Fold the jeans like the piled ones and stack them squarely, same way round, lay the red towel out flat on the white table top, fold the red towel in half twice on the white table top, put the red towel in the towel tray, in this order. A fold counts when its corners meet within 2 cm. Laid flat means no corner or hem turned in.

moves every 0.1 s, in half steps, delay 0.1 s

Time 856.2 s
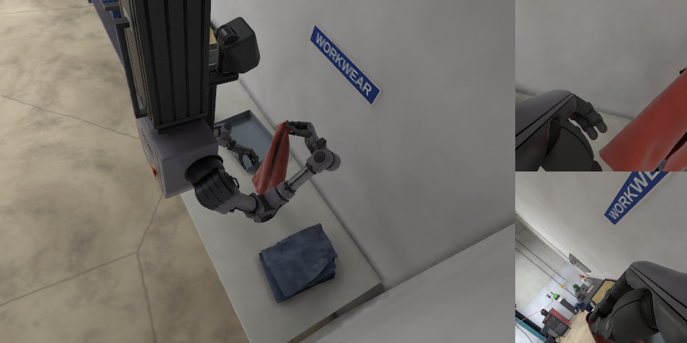C555 R572736473407509536536500593000t513543624i521550626m505551627r489547622l472549610e548778398 L547850501537538415408501461051t515486624i524420625m505420625r486419622l465419610e450793493

hold
hold
hold
hold
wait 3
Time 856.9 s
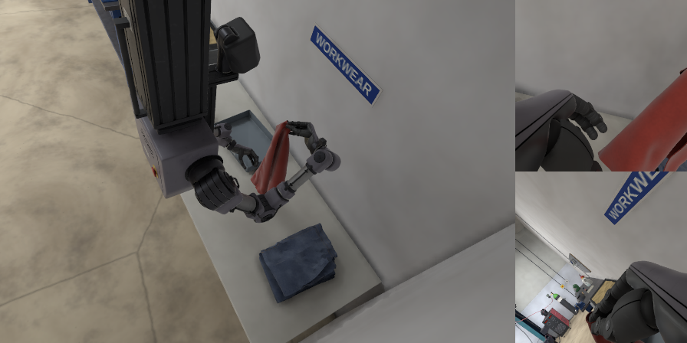C555 R572736473407509536536500593000t513543624i521550626m505551627r489547622l472549610e548778398 L547850501537538415408501461051t515486624i524420625m505420625r486419622l465419610e450793493

hold
hold
hold
hold
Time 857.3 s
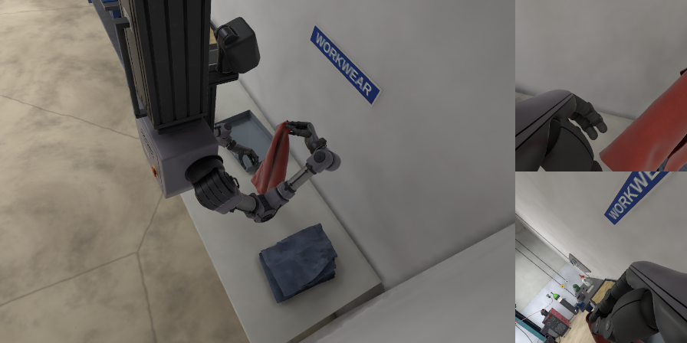C555 R572736473407509536536500593000t513543624i521550626m505551627r489547622l472549610e548778398 L547850501537538415408501461051t515486624i524420625m505420625r486419622l465419610e450793493

hold
hold
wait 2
R501498498500504500500 L498498496498498499500
R499498497500510500500 L493494492497498498500
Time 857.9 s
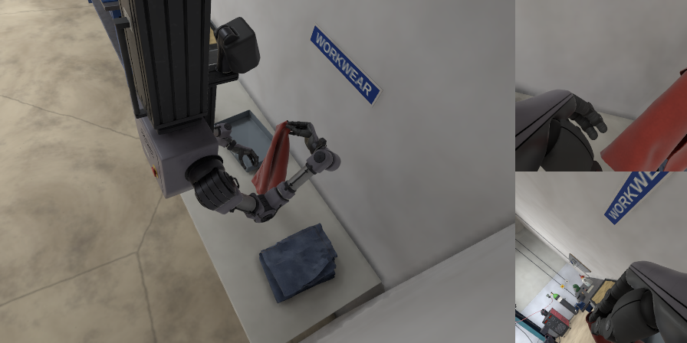C555 R572736473407509536536500593000t513543624i521550626m505551627r489547622l472549610e548778398 L548850501537538415408501460051t515486624i524420625m505420625r486419622l465419610e450793493

R499500497500512500500 L490492490497498498500
R499498497502512501500 L490492490497498498500
R499498497502510501500 L492492491497496498500
R499498497500510500500 L491492488497496498500
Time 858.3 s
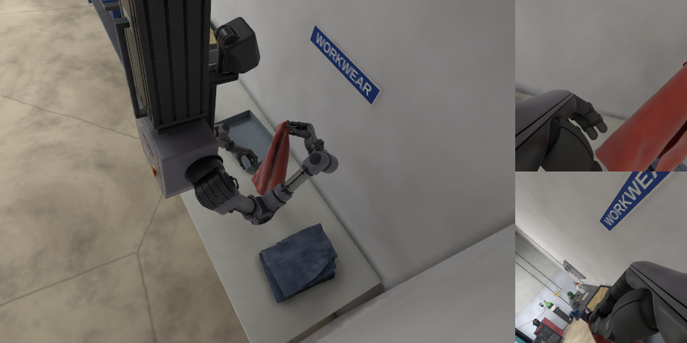C555 R572735473411509544544500590000t513543624i521550626m505551627r489547622l472549610e546780396 L546849499539535415409501459051t515486624i524420625m505420625r486419622l465419610e447793491

R499498497499510502500 L490492490497496498500
R499498497499512502500 L492490491495498497500
R499498497500512500500 L492492491495498497500
R499498497500510500500 L492492491497498498500
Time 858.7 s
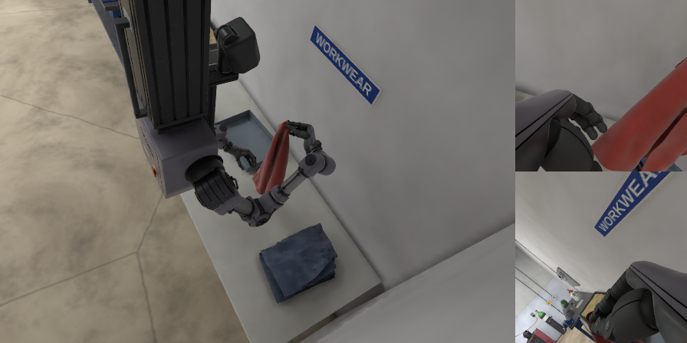C555 R572735473414508551551500586000t513543624i521550626m505551627r489547622l472549610e544782395 L544847497541532415410501457051t515486624i524420625m505420625r486419622l465419610e443794489

R499498497500510500500 L492492491497496498500
R499498497500510500500 L492492491497496498500
R499500497500512500500 L492492491497496498500
R501500498500512500500 L492492491494498499500
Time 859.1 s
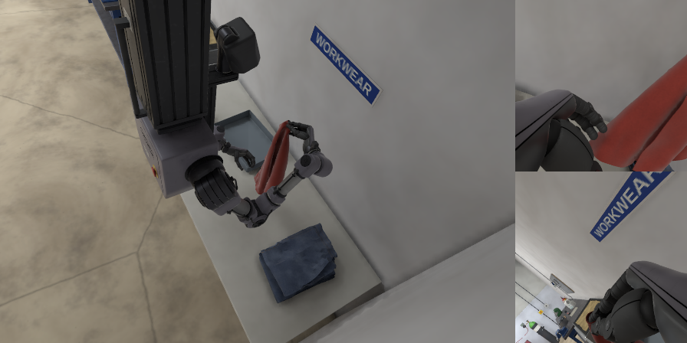C555 R572735472418509557557500582000t513543624i521550626m505551627r489547622l472549610e541784394 L542845495544530415411501454051t515486624i524420625m505420625r486419622l465419610e440794487

R501498498500510500500 L492492491494498499500
R499498497500510500500 L493492492497498498500
L495496493
hold
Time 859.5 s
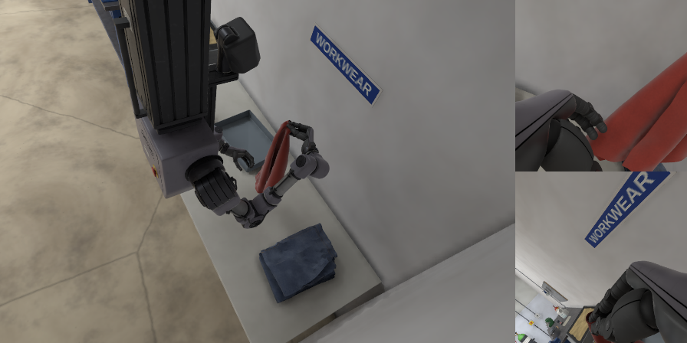C555 R573735472423509563563500577000t513543624i521550626m505551627r489547622l472549610e538785394 L541843494546527415412501453051t515486624i524420625m505420625r486419622l465419610e437794486

R502498501
hold
hold
hold
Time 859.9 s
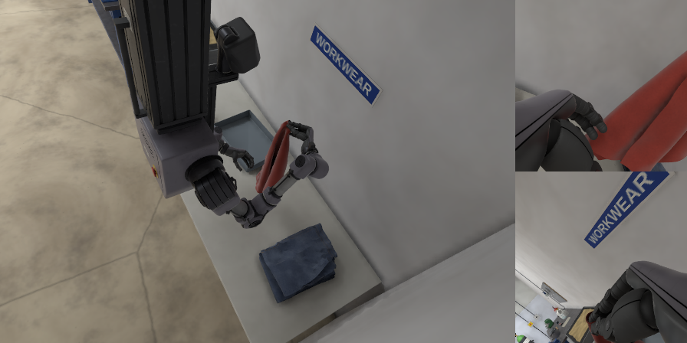C555 R573735472423509563563500577000t513543624i521550626m505551627r489547622l472549610e538785394 L541843493546526415412501453051t515486624i524420625m505420625r486419622l465419610e436794486

hold
hold
hold
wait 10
L509502484500496500500
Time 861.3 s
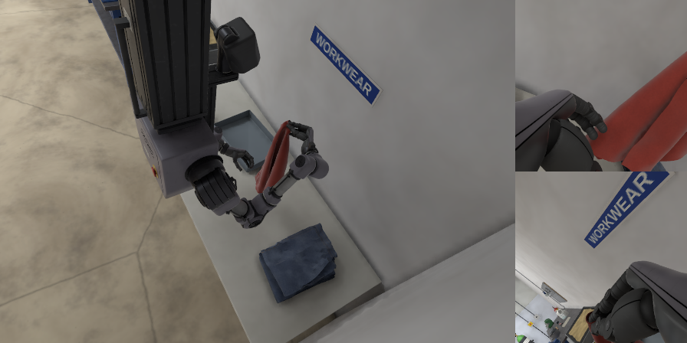C555 R573735472423509563563500577000t513543624i521550626m505551627r489547622l472549610e538785394 L541843493546526415412501453051t515486624i524420625m505420625r486419622l465419610e436794486

L519506470500494500500
L523510460500492500500
L521508463500492500500
L521508463500494500500
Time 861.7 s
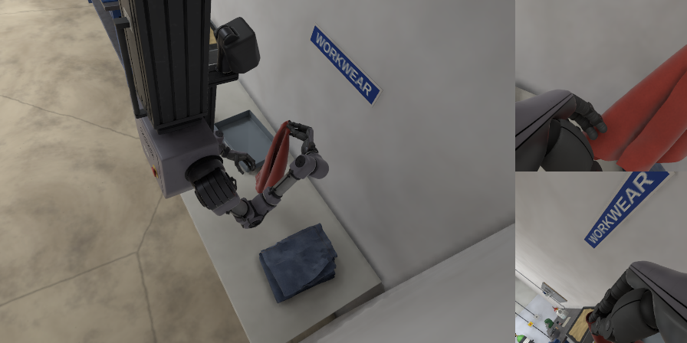C555 R573735472423509563563500577000t513543624i521550626m505551627r489547622l472549610e538785394 L544844488549526417414501450051t515486624i524420625m505420625r486419622l465419610e438794480

L522508462500494500500
L523508463500492500500
L520508465500492500500
L513504477
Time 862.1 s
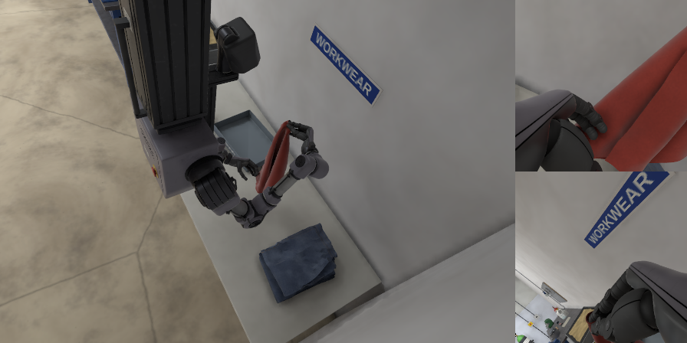C555 R573735472423509563563500577000t513543624i521550626m505551627r489547622l472549610e538785394 L548846481553526419416501445051t515486624i524420625m505420625r486419622l465419610e441795472

L505502491
hold
hold
hold
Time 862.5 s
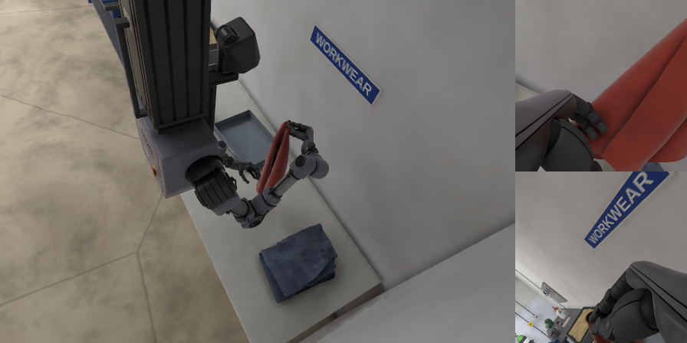C555 R573735472423509563563500577000t513543624i521550626m505551627r489547622l472549610e538785394 L550847478555526420417501444051t515486624i524420625m505420625r486419622l465419610e442795469

hold
hold
hold
hold
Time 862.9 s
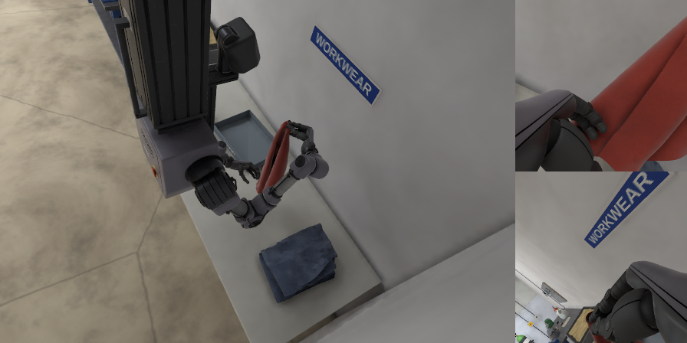C555 R573735472423509563563500577000t513543624i521550626m505551627r489547622l472549610e538785394 L550847478555526420417501444051t515486624i524420625m505420625r486419622l465419610e442795469

hold
hold
hold
hold
